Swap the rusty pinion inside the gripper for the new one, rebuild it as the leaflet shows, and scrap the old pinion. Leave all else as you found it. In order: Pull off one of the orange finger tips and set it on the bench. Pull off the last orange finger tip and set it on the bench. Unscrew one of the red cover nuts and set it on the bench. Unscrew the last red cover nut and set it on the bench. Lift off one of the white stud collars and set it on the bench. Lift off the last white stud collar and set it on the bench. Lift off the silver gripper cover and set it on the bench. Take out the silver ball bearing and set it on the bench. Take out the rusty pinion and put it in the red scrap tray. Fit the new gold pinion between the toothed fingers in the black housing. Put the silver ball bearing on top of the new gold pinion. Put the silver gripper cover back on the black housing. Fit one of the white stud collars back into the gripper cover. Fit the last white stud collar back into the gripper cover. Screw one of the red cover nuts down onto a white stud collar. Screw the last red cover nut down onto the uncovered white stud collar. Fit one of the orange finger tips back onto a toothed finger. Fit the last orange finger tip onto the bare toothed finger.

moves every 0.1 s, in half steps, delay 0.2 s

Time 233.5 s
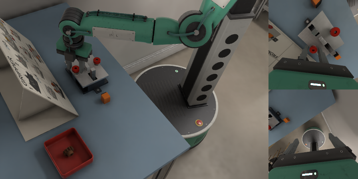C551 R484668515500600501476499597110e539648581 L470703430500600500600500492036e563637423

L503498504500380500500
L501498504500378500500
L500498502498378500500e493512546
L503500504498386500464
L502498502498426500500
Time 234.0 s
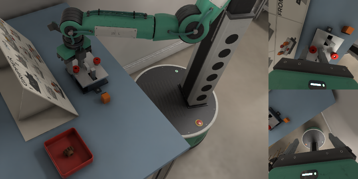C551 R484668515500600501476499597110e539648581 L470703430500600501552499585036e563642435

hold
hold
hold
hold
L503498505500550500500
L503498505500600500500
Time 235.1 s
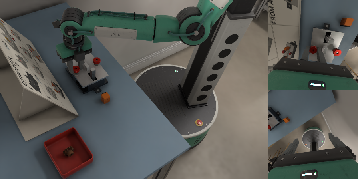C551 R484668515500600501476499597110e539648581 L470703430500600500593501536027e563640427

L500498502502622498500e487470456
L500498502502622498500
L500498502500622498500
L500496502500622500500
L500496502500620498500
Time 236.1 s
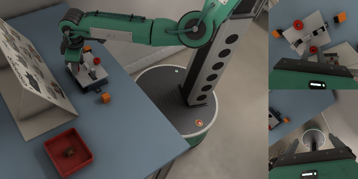C551 R484668515500600501476499597110e539648581 L471704430500600500473500404027e559627409

L498496502500622500500
L498496502500622500500
L498496502500622500500
L498496502500622500500
L498496502500624500500
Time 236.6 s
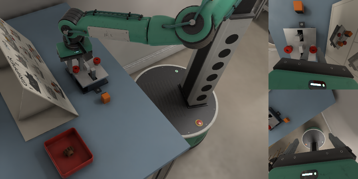C551 R484668515500600501476499597110e539648581 L471704430500600500402500479027e556621404

L498496502500624498500
L500496502500622498500
L500496502500620498500e480474492
L500496502500616500500
L500496502500576500500
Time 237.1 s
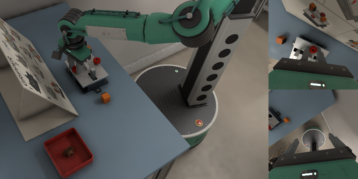C551 R484668515500600501476499597110e539648581 L470704430500600500437500578027e553615400

L500496502498528500510
L500496502498504500509
hold
hold
L502498502500492500500
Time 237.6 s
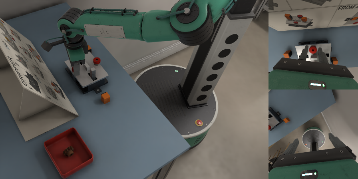C551 R484668515500600501476499597110e539648581 L470704430500600500466500594036e551613400

L502498502500450500500
L502498502500406500500
L503498504500384502500
L503498504500378502500
L502498502500378500500
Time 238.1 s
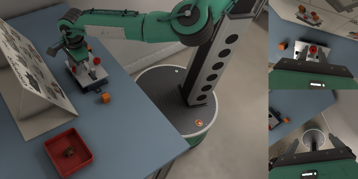C551 R484668515500600501476499597110e539648581 L470704430500600500421500562036e553616401

L500498500500378500500e503516516
L502498502498376500500
L502498502498376500500
L503498504500378500500
L500498502500378502500
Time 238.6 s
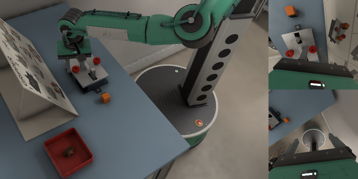C551 R484668515500600501476499597110e539648581 L470704430500600500410500457036e556622404

L502498502498378500500
L502498502498378500500
L503498504500378500500
L502498502500378502500
L502498502498378502500e504520528
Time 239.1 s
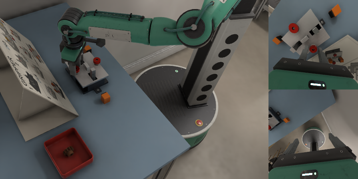C551 R484668515500600501476499597110e539648581 L470704430500600500497500400036e559629410

L502498502498376500500
L503498504500378500500
L503500504500378500500
L500498502498378500500
L502498502498376500500e500520539
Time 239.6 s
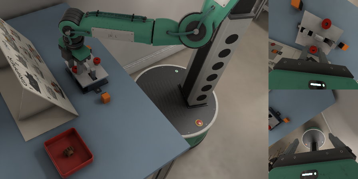C551 R484668515500600501476499597110e539648581 L470704430500600501588500452036e562635418

L503498504498378500500
L502498502498380502500
L500498502498378502500
L503498504498378500500e495516546
L501498504498378500500
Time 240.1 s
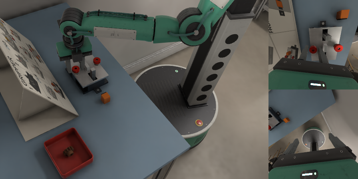C551 R484668515500600501476499597110e539648581 L470704430500600500582500557036e564640429

L502498502498386500464
L502498502500426500500
L502498502500470500500e492500522
hold
hold
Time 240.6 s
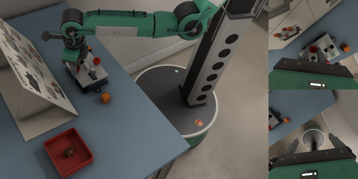C551 R484668514500600501476499597110e539648581 L470704430500600500519500598026e563643439

hold
L501498506500552500500
L501498506500600500500
L501498504500622500500
L501498504502624500500e497482446
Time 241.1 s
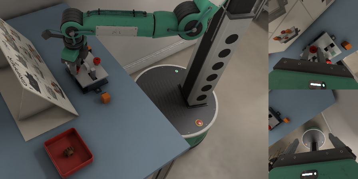C551 R484668515500600501476499597110e539648581 L470704430500600500549500587026e563642436

L501498504502626500500
L501498504502624500500
L501496504502622500500
L501496504500622500500e489472457
L501496504500622498500
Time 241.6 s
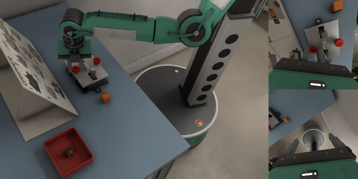C551 R484668515500600501476499597110e539649581 L470704430500600500600500494026e563638424

L501496504500622498500
L501496504500622498500
L500496502500624498500
L500496502500624498500
L500496502500620498500
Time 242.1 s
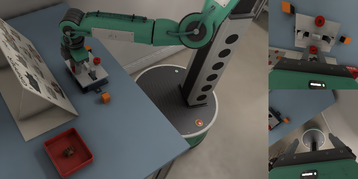C551 R484668514500600501476499597110e539648581 L470704430500600500539500408026e561632414

L500496502500622500500
L500496502500622500500e480470473
L500496502500622500500
L500496502500622500500
L500496502500624498500
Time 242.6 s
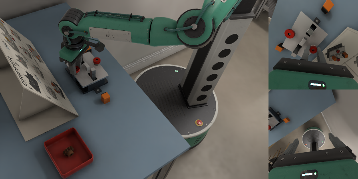C551 R484668515500600501476499597110e539648581 L471704430500600500437500423026e558625407

L500496502500622498500
L500496502500620500500
L500496502500622500500
L500496502500622500500
L498496502500624500500
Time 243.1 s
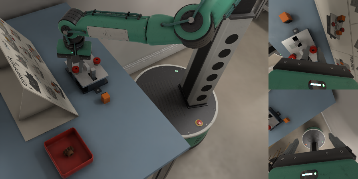C551 R484668515500600501476499597110e539648581 L471704430500600500402500522026e555619403

L498496502500624498500
L500496502500614498500
L500496502500572500500
L500496502500530500510
hold
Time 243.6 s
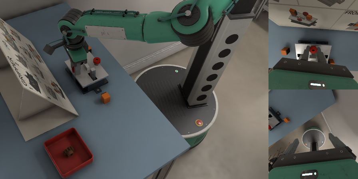C551 R484668515500600501476499597110e539648581 L471704430500600500463500593026e552615400

hold
hold
L502498502498490500500e492496502
L502498502498450500500
L500496502500406502500
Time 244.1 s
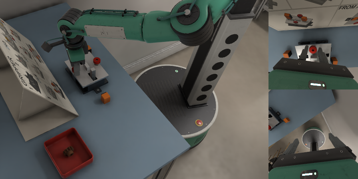C551 R484668515500600501476499597110e539648581 L470704430500600500463500593036e552614400

L502498502500382502500
L502498502500378500500
L502498502500378500500
L502498502500378500500
L502498502500376500500
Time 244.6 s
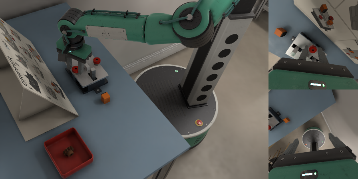C551 R484668515500600501476499597110e539649581 L470704430500600500402500522036e555619403

L503500504498378500500
L503498504498378500500e506518519
L502498502498378502500
L502496500498376502500
L503500504500378500500
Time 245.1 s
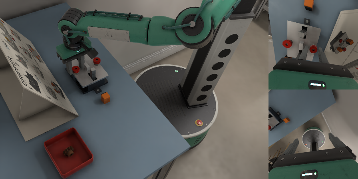C551 R484668515500600501476499597110e539648581 L470704430500600500437500422036e558625407

L503498504500378500500
L502498502500378500500
L502498502500378502500
L502498502498376502500e504520530
L503498504498378500500
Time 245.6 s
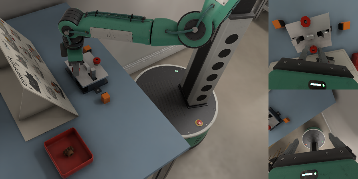C551 R484668515500600501476499597110e539648581 L470704430500600500541500409036e561632414

L500498502498378500500
L503500504500378500500
L502498502500380502500
L502498502498378502500
L501498504498378500500e497518544
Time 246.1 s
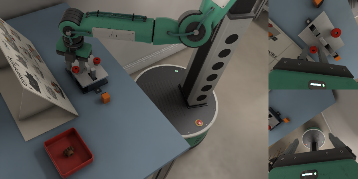C551 R484668515500600501476499597110e539648581 L470704430500600501600500496036e563638423

L501498504498376500500
L502498502498378500500
L502498502498378500500
L502498502498388500464
L500498502498426500500
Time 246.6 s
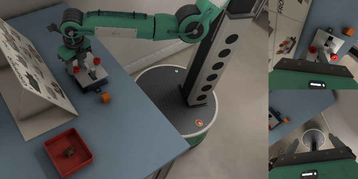C551 R484668515500600501476499597110e539649581 L470704430500600500549500587036e563643436

L503498505
L503498505500496500500
hold
hold
L503498505500548500500
L503498505500594500500
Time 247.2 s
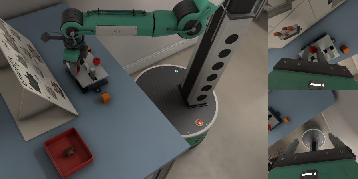C551 R484668514500600501476499597110e539649581 L470704430500600500517500598027e563643441

L503498505500616500500
L503498504502618500500
L503498504502618500500e494480450
L503498504502618500500
L503498504500616498500
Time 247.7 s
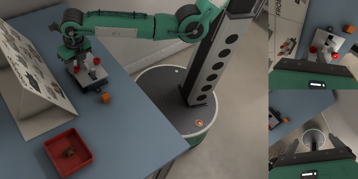C551 R484668515500600501476499597110e539648581 L470704430500600500584500554027e564641430

L503498504500616498500
L501498504502614498500
L500498502502614498500e484472461
L500498502500614498500
L500498502500614500500
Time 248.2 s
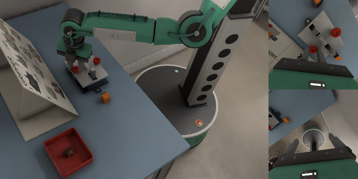C551 R484668515500600501476499597110e539648581 L470704430500600500589500454027e562635419

L500498502500614500500
L500498502500616498500
L500498502500614498500
L500498502500614500500
L498498502500616500500
